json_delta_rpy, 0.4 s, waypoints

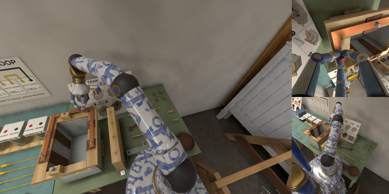R 511 358 235, -33 25 -91, -71 57 42, 5, tips 0 -9 145, 9 6 147, -10 7 147. Base. Camera 16 128 773, 64 -19 -74, -29 -96 0

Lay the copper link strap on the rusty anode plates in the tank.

{"arm": {"position": {"x": 0.2, "y": -0.2, "z": -6.1}, "rotation": {"roll": 0.2, "pitch": 0.2, "yaw": 0.0}, "grip": 0.18, "thumb": {"thumb_x": -1.0, "thumb_y": 13.0, "thumb_z": -6.1}, "index": {"index_x": -35.0, "index_y": -15.0, "index_z": -31.0}, "middle": {"middle_x": 37.1, "middle_y": -19.8, "middle_z": -36.0}}, "base": {"forward": 0.1, "left": 0.0, "turn_left": 0.0}}
